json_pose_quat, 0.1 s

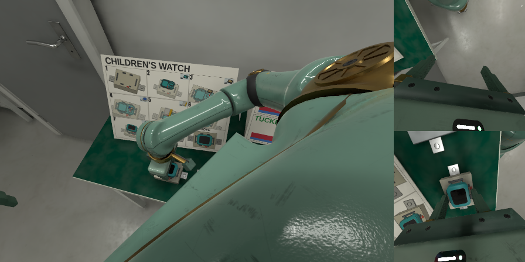R 308 -136 39, 0 0 -100, -50 87 0, 54. L 411 221 237, 0 0 -100, 0 100 0, 110. Base. Camera 91 -49 628, 36 -37 -86, -72 -70 0
{"right": {"position": [0.308, -0.136, 0.039], "rotation": [0.001, -0.259, 0.966, 0.002], "gripper": 0.054}, "left": {"position": [0.411, 0.221, 0.237], "rotation": [0.000, 0.000, -1.000, 0.000], "gripper": 0.110}, "base": [0.000, 0.000, 0.000]}

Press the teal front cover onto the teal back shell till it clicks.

{"right": {"position": [0.308, -0.136, 0.047], "rotation": [0.001, -0.259, 0.966, 0.003], "gripper": 0.061}}
